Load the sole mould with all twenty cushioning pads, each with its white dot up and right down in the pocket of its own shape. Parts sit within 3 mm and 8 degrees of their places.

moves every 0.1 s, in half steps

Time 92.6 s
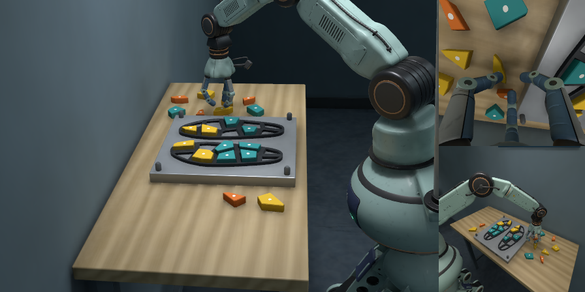C528 R500677668500600499461499408034t500474646i521512646m478512646e548575610

R490526536502512501500
R495514518
hold
hold
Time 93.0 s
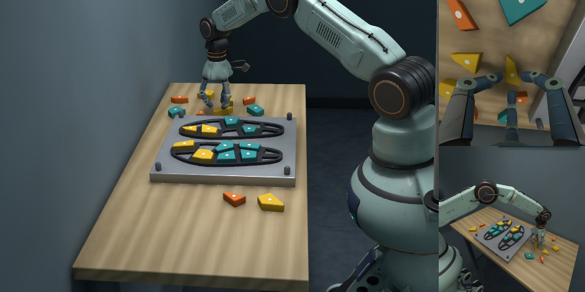C528 R499682675500600500454500411037t500473646i523513646m477514647e547581613

hold
R500508500
R500516500500502500500
R500520500
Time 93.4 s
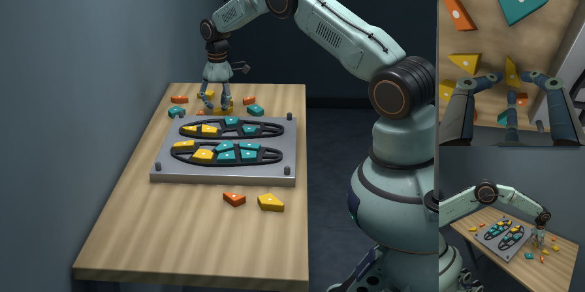C528 R499683675500600500454500411037t500473646i523513646m477514647e547582613

R500516500t500505500i496498500m505497500
R500510500
R499506498t500505500i496498500m505497500
Rt500505500i496498500m504497500
